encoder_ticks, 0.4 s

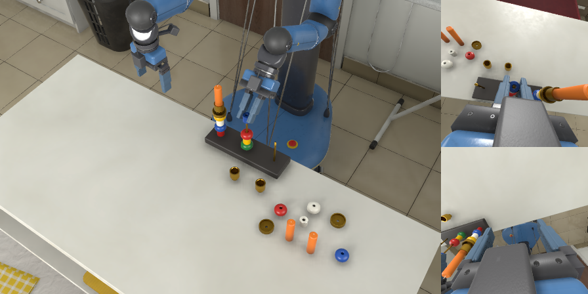R joints -21 48 66 0 -114 21, 638 2 206, 0 0 -100, 0 -100 0, 94. L joints 8 -1 123 0 -77 -1, 553 278 166, 70 9 -71, 12 -99 0, 22. Torso joints 667. Camera 1276 889 1217, -44 -44 -78, -67 74 -4
1806,2593,2799,2048,752,2290,94,2135,2035,3449,2051,1173,2041,22,667

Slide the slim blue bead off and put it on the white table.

1805,2593,2799,2048,752,2291,94,2153,2070,3485,2064,1100,2027,19,667
